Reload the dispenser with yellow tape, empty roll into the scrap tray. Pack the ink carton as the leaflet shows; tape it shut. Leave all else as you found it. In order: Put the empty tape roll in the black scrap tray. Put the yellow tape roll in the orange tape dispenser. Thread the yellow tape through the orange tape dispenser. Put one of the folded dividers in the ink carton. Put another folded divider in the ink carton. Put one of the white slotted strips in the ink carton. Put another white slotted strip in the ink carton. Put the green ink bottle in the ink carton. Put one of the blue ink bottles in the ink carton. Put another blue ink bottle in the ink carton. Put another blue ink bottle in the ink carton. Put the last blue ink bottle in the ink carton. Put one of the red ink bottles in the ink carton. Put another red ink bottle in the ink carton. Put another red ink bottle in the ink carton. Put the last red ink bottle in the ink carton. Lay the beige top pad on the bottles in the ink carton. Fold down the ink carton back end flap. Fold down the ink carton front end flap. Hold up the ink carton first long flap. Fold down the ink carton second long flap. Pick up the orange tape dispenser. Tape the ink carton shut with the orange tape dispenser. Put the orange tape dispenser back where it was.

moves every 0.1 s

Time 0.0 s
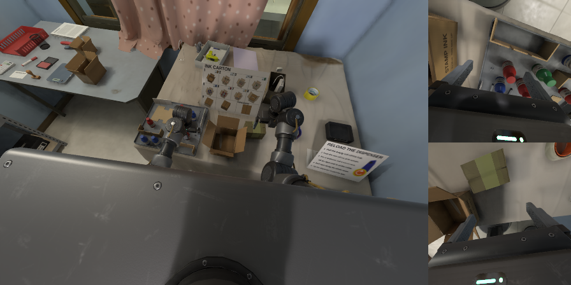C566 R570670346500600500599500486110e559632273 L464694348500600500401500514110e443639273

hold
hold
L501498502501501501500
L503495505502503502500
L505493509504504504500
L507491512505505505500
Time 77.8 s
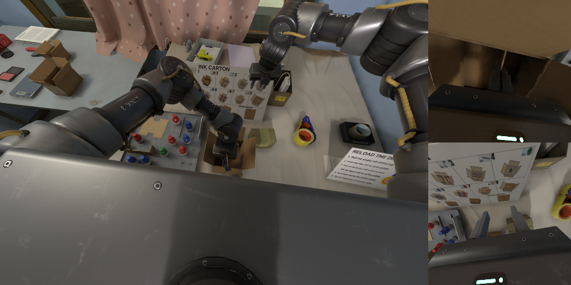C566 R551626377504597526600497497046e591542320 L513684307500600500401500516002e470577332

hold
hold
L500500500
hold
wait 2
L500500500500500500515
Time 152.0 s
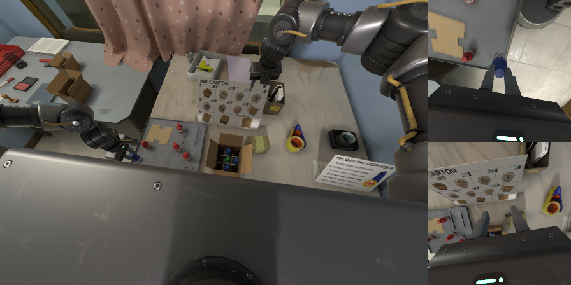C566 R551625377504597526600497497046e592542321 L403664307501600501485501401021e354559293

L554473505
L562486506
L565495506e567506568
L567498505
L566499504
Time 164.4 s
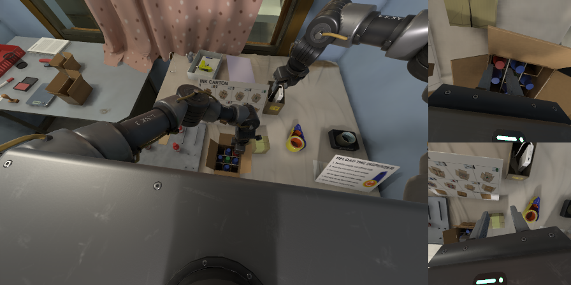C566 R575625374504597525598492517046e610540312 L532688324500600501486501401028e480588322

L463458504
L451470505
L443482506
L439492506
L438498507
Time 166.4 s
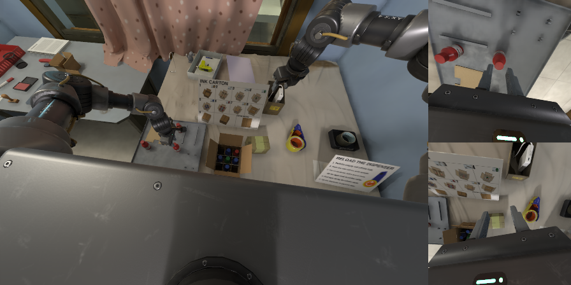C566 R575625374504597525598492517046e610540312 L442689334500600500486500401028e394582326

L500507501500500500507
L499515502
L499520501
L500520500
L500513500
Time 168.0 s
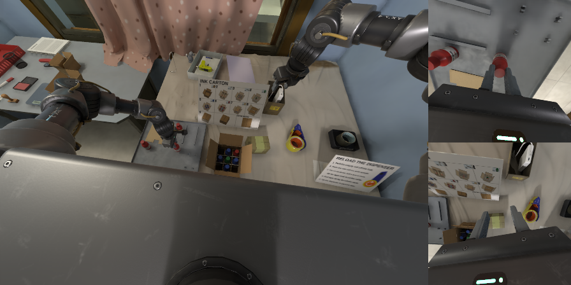C566 R575625374504597525598492517046e611540312 L442697334500600500485500401022e397587324

L502471500
L504455498e492471508
L508444496e494464511
L512441495
L519443492
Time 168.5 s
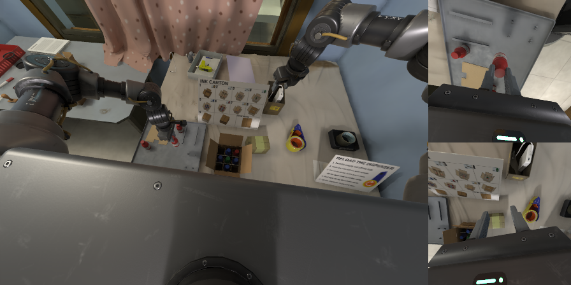C566 R575625374504597525598492517046e611540312 L446670333500600501486501401022e393572329

L530450488
L542461484e538478522
L552477480e556481525
L557489478e565488522
L559495477e571489517
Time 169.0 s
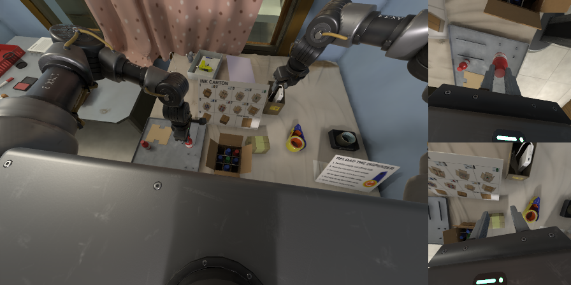C566 R575625374504597525598492517046e610540312 L471656323500600500486500401022e416562339

L559498476e572494510
L558499476e569501503
L558500476e566505497
L558500476500500499500e567499492
L559501476e567493488
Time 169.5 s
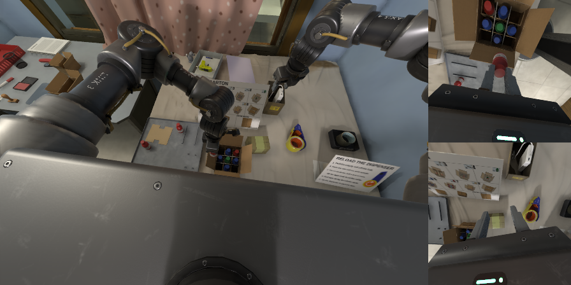C566 R575625374504597525598492517046e611540312 L503656310500600500486500401022e454561340

L558503477e564498482
L555511478
L550523479e545527476
L538530485e533532477
L523530491
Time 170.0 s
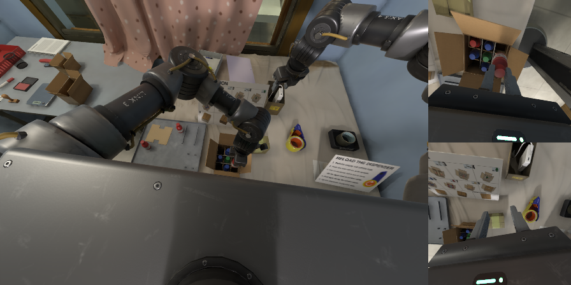C566 R575625374504597525598492517046e610540312 L529666300499600500486500401022e481569329

L510523496
L503511499
hold
hold
hold
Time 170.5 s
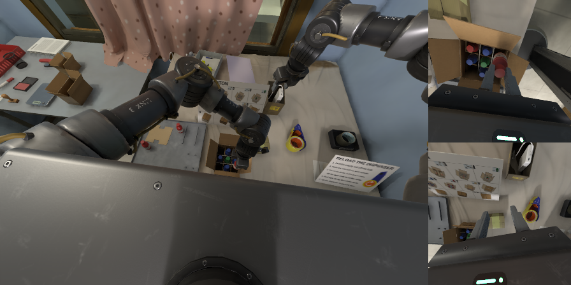C566 R575625374504597525598492517046e611540312 L531671299500600500486500401022e484573326

L499510500
L500522500e497522494
L500533500e494535490
L500539500e491541487
L500540499e493538485
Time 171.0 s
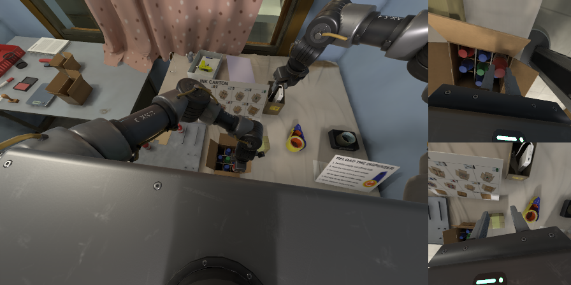C566 R575625374504597525598492517046e611540312 L531686299500600500486499401022e482586322

L500537499e494535484
L499532500e495528485
L499527500e496522487
L500515500e498512492
hold
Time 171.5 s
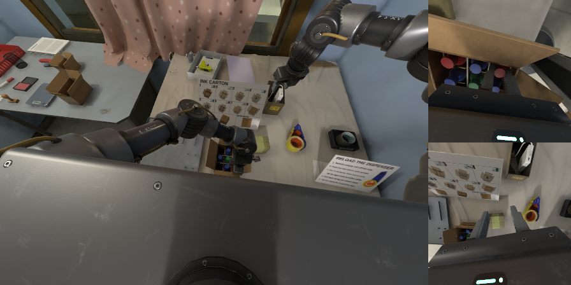C566 R575625374504597525598492517046e611540312 L530700299500600500486500401022e480600315

hold
hold
L500500500500500500514
L500500500500500500507
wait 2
L499495500
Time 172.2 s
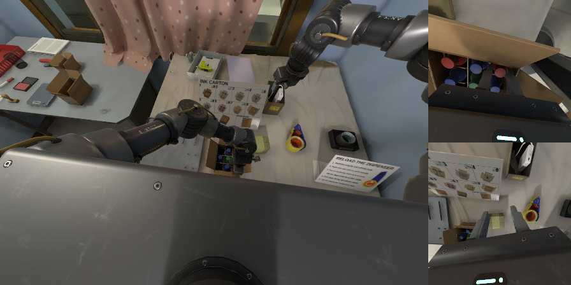C566 R575625374504597525598492517046e611540312 L530700299500600500486500401029e480600315

L499486500
L497472503
L491457507
L481452515
L469459525e473463533
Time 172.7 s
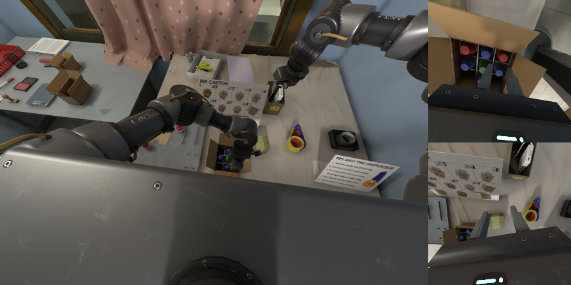C566 R575625374504597525598492517046e610540312 L526683303501600500486501401029e474591324

L458471533e463466532
L452484537
L449494539
L449498540
L450500539
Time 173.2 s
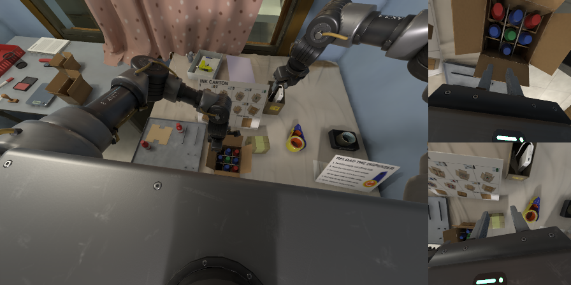C566 R575625374504597525598492517046e611540312 L502674322500600500486500401029e449578337

L450500539
L451500539
L450500539e453492500
L450499539e455493497
L450499539
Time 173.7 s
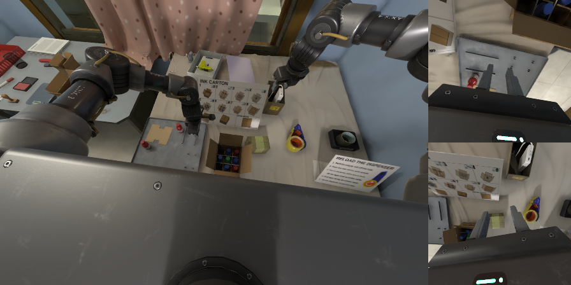C566 R575625374504597525598492517046e611540312 L475674343500600500485500401029e423573338

L450501539
L451504539
L454512537
L457524535
L467531526
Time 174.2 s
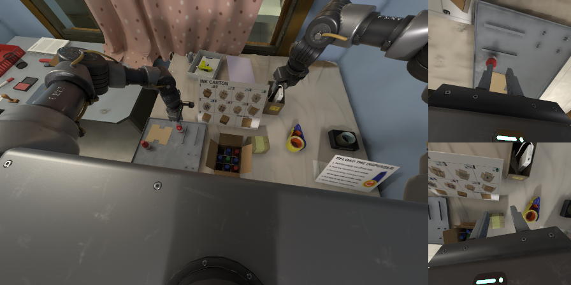C566 R575625374504597526598492517046e611540312 L449680364500600500485500401029e410573335

L478531517
L489522508
L497510502
hold
hold
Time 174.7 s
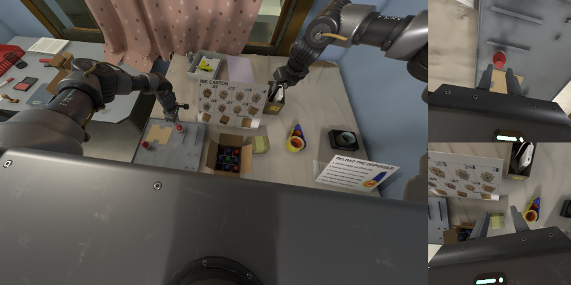C566 R575625374504597525598492517046e611540312 L443689369500600500485500401029e412579334

hold
L501508501500500500507
L501516501
L501521500
L501520499
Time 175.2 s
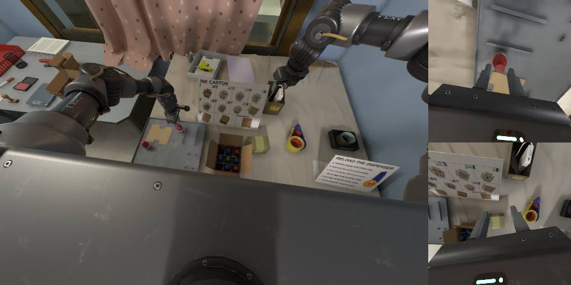C566 R575625374504597525598492517046e611540312 L443695369500600500485500401036e416583333

L501513500
hold
hold
hold
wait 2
L500500500500500500464
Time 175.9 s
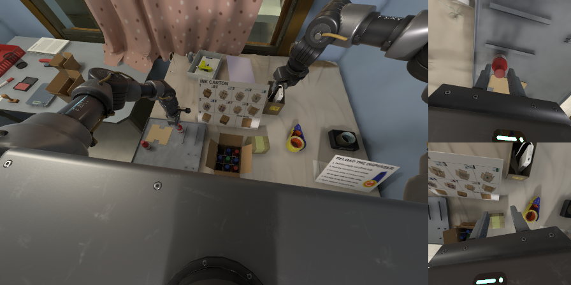C566 R575625374504597525598492517046e611540312 L444698369500600500485500401036e418586333

hold
L500500499
hold
L500495500
L500486500
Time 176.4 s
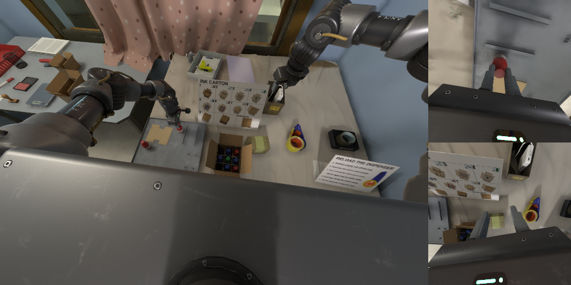C566 R575625374504597525598492517046e611540312 L444698369500600500485500401021e417585333

L501471499
L504455497
L506444496
L509440493
L516442489
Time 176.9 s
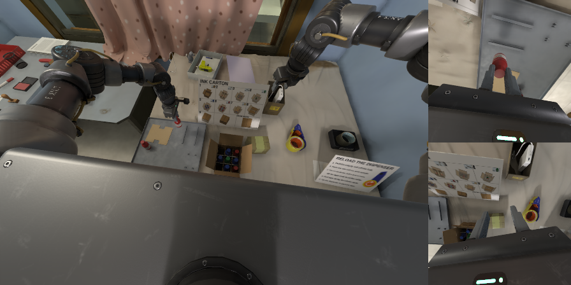C566 R575625374504597525598492517046e611540312 L446674367500600501485501401021e407569335

L527449484
L537462477
L547476471
L552488468e534496510
L554495467
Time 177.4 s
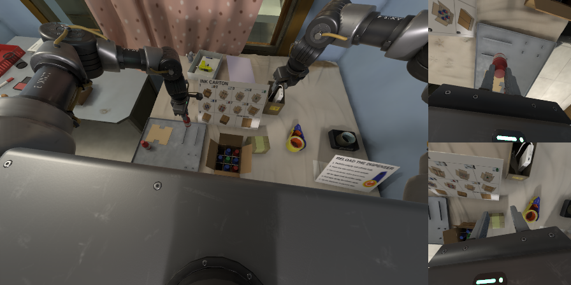C566 R575625374504597525598492517046e611540312 L467656354500600500485500401021e415560339

L553499467
L553500466
L554501467e553502503
L553503467e556497501
L550511469e554507496
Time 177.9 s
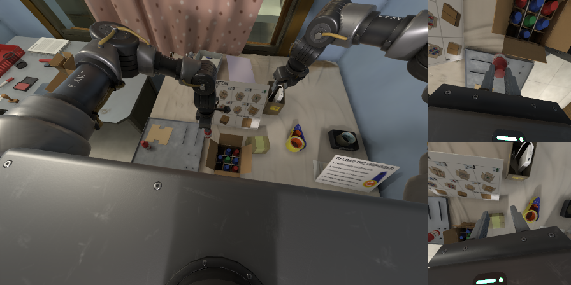C566 R575625374504597525598492517046e611540312 L496656337500600500485500401021e442561342

L545524472e548521491
L534531479
L520531487
L509522494
L502510498
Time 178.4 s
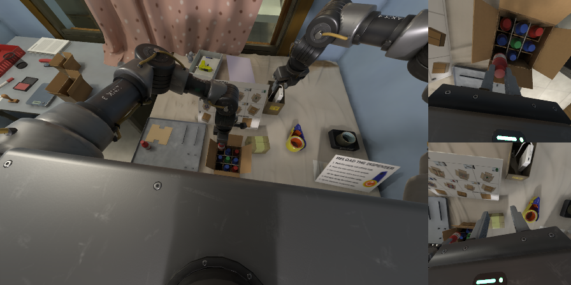C566 R575625374504597525598492517046e610540312 L511670327500600500486500401021e459572337

hold
hold
hold
L500510500
L500521500
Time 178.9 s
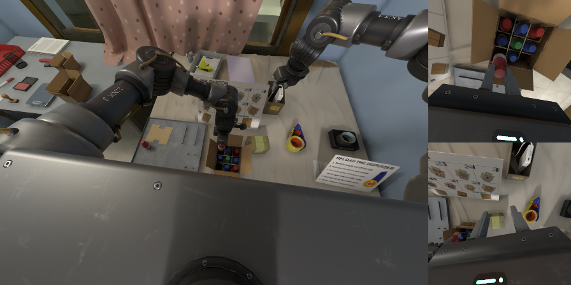C566 R575625374504597525598492517046e610540312 L511672327500600500485500401021e459574336

L499533499
L499539500
L499541500
L500537500
L500532499
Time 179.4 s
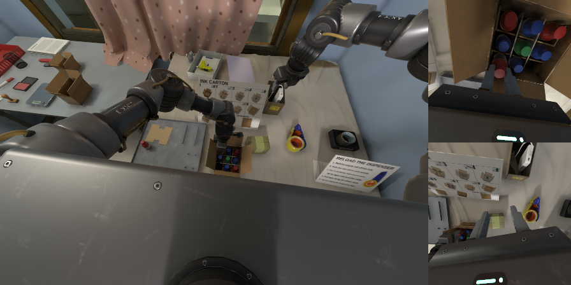C566 R575625374504597525598492517046e611540312 L511692327500600500485500401021e462587330

L500525499
L500514500
L500505500
hold
hold
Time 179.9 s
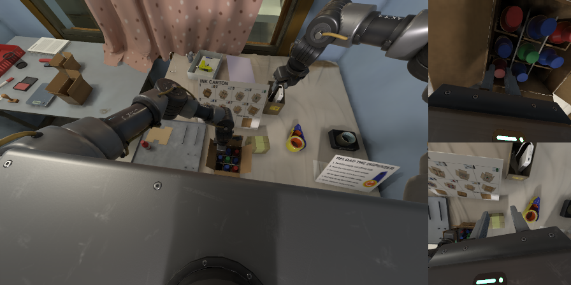C566 R575625374504597525598492517046e611540312 L511699327500600500485500401021e463592328

L500499500500500500515
L500499500500500500507
hold
hold
hold
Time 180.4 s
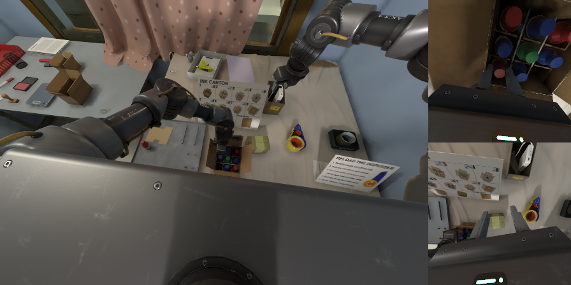C566 R575625374504597525598492517046e611540312 L511699327500600500485500401028e463591328

hold
L500498500
L499490500
L498479500
L491463500
L480451502
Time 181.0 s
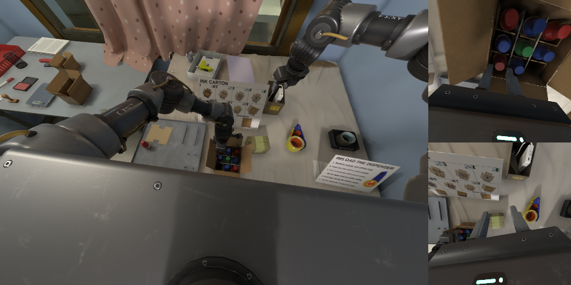C566 R575625374504597525598492517046e610540312 L509690327500600500485500401028e459586332

L463454504
L449466505
L439480505
L435491506
L433497506
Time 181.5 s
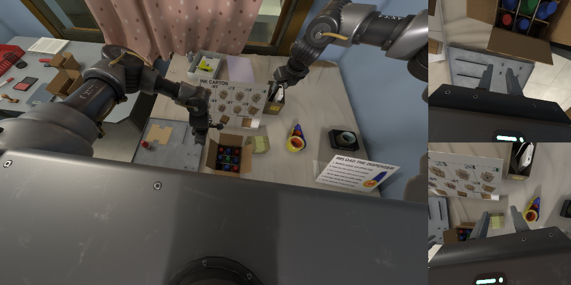C566 R575625374504597525598492517046e611540312 L483674329500600500485500401028e431573339

L433499506e438488494
L433500506
L433500506
L434500506
L433500506
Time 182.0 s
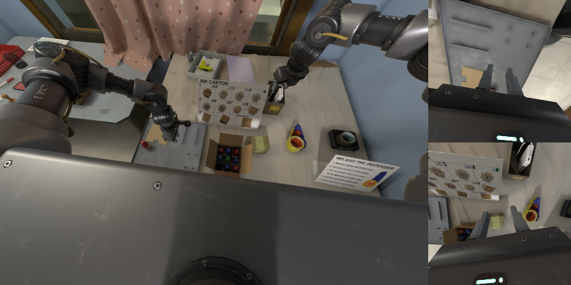C566 R575625374504597525598492517046e611540312 L447674333500600500485500401028e398567332

L433500506
L434501506
L435502506
L436506506e461499466
L439517506e471505471
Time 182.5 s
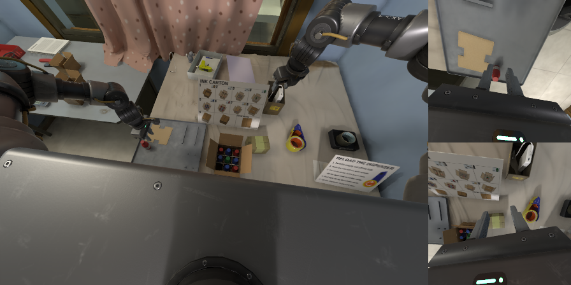C566 R575625374504597525598492517046e611540312 L411675337500600500485500401028e371564315

L447528505
L462531504
L478528503
L491517501
hold
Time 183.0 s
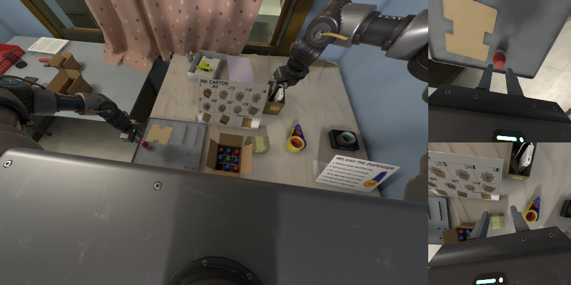C566 R575625374504597525598492517046e611540312 L393689338500600499485499401028e368570310

hold
hold
L501508500501500500507
L501516501
L501521501
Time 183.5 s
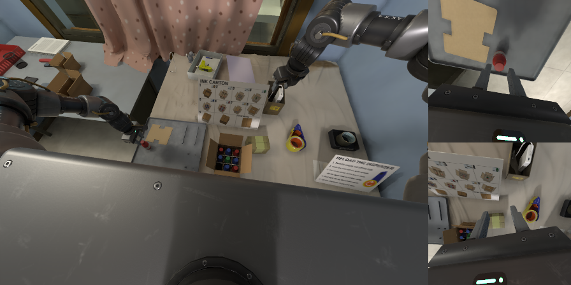C566 R575625374504597525598492517046e611540312 L393692339500600501485501401035e370572311

L501520501
L501513500
hold
hold
hold
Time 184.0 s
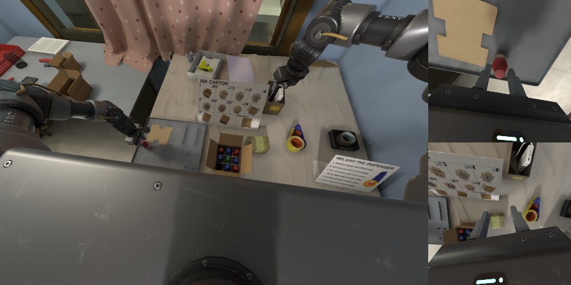C566 R575625374504597525598492517046e611540312 L394698339500600501485501401035e372576311

L500500500500500500464
L500500500
hold
hold
L500498500
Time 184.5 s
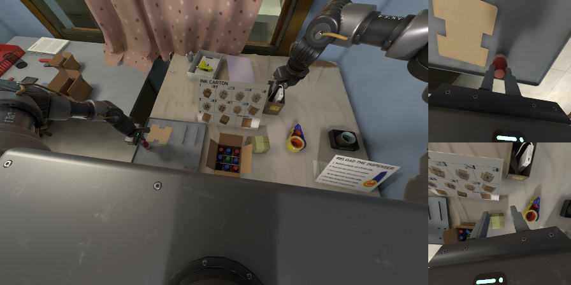C566 R575625374504597525598492517046e611540312 L394698339500600501485501401022e372576311

L500490500
L501478499
L505461498
L510445497
L514438495
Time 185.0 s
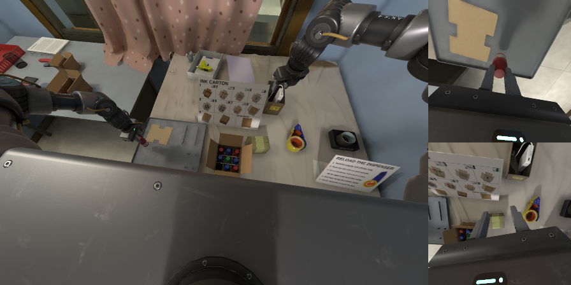C566 R575625374504597525598492517046e611540312 L396682338500600501485501401022e366566308

L520438493e490465496
L532446489
L544458485
L554474483
L561487482
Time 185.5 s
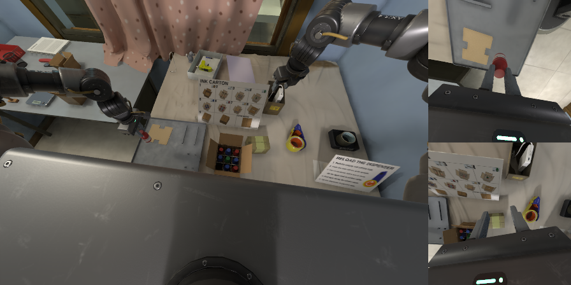C566 R575625374504597525598492517046e611540313 L415657332500600501485501401022e367554312

L564496480
L565499480e554507542
L564500479e562508540
L564499479e567508536
L564500479e572509531
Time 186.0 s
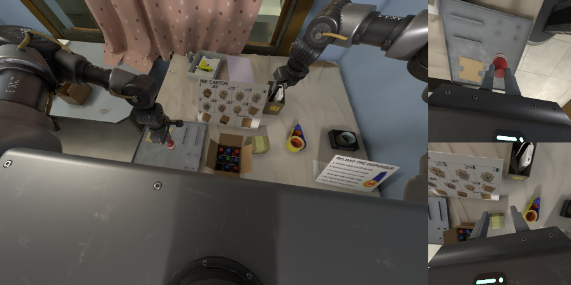C566 R575625374504597525598492517046e611540312 L449656321500600501485501401022e397559333

L563500480e576508524
L563500480
L563500480
L564502479e581500504
L563505480e580497497
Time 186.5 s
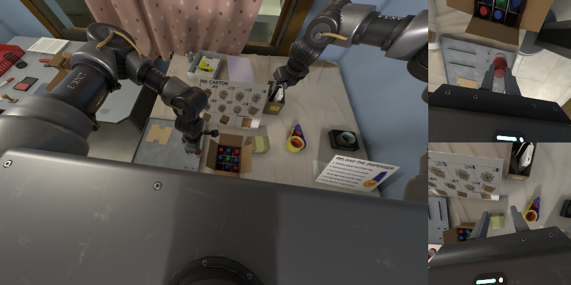C566 R575625374504597525598492517046e611540312 L484657310500600500485500401022e440562341

L558516482e567510490
L550528484
L535532488
L520528494
L508517498
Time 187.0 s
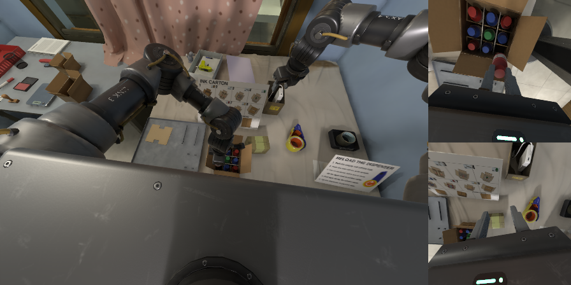C566 R575625374504597525598492517046e610540312 L507669303500600500485500401022e464572335

hold
hold
hold
L501510500
L501522500
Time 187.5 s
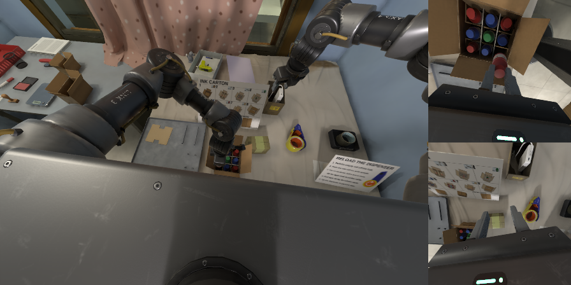C566 R575625374504597525598492517046e610540312 L508673303500600500485500401022e465574334

L501533499500499500500
L501539500
L501540500
L501537500
L500532499
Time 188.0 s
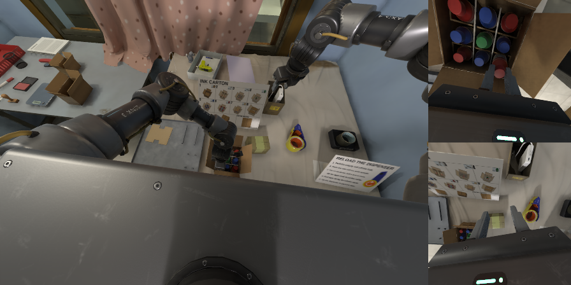C566 R575625374504597525598492517046e611540312 L508692302500600500486500401022e465589329

L500526500e493524489
L500514500e493517493
L499504500
hold
hold
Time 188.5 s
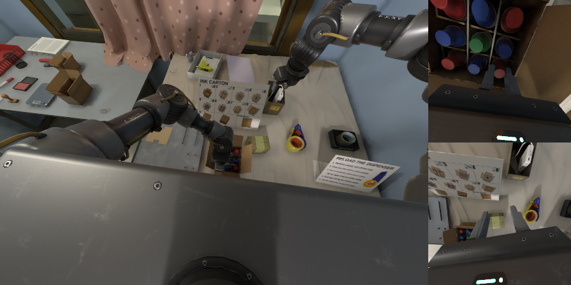C566 R575625374504597525598492517046e611540312 L508699302500600500486500401022e463595326

L500500500500500500515
L500500500500500500507
hold
hold
hold
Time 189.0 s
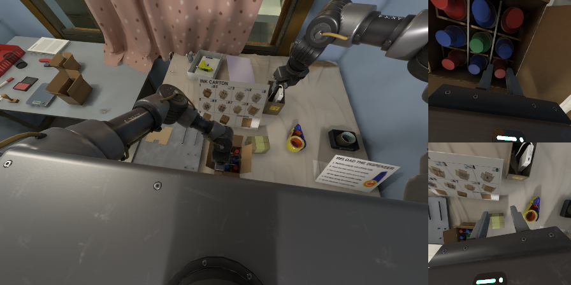C566 R575625374504597525598492517046e611540312 L508700302500600500486500401029e463595326

hold
L500498500
L500490500
L498479501
L492463504
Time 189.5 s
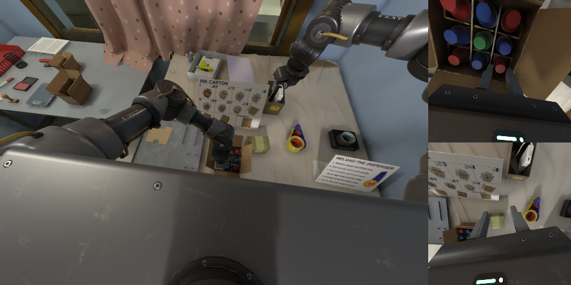C566 R575625374504597525598492517046e610540312 L508693303500600501486501401029e462592327

L484451509
L469455518
L456466525499501500500
L448480530
L444491534500501500500
